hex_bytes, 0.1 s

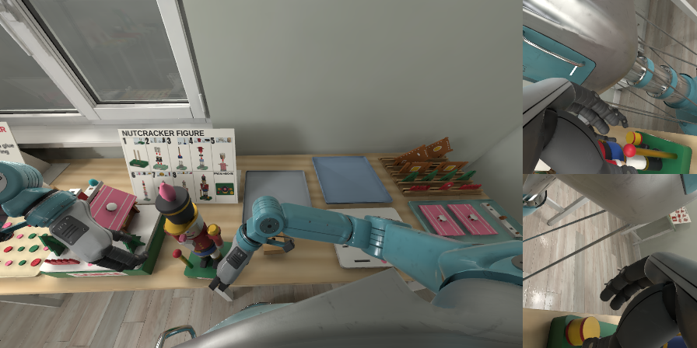R -88 531 123, -27 95 15, -59 -4 -81, 46, tips 15 16 124, 24 77 126, 6 77 125. L -282 391 133, 23 95 21, -78 5 63, 50, tips 15 -14 124, 24 -79 125, 7 -79 125. Base. Head -16 48. Camera 624, 0 74 67, 100 0 0

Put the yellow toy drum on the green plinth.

8177F87227738668C785080080080080080080080080080081782779C89385872378A800800800800800800800800800800800800800800
